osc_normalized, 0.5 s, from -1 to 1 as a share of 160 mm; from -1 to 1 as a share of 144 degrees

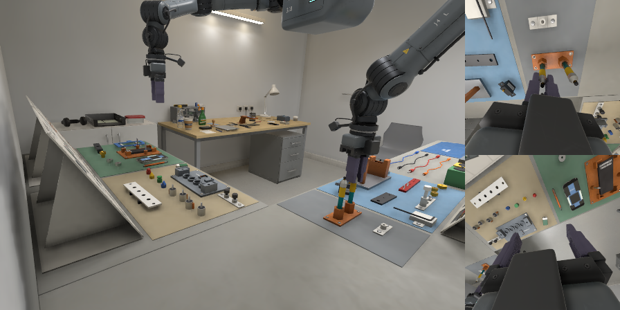R 577 -161 286, 0 0 -100, 0 -100 0, 94. L 121 368 114, 0 0 -100, 100 -1 0, 16. Base. Camera 719 844 360, -40 -87 -28, -91 40 4

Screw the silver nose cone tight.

[0.000, 0.000, 0.000, 0.000, 0.000, 0.000, -1.00, 0.001, 0.006, 0.006, 0.000, 0.000, -0.025, 0.43, 0.000, 0.000, 0.000]
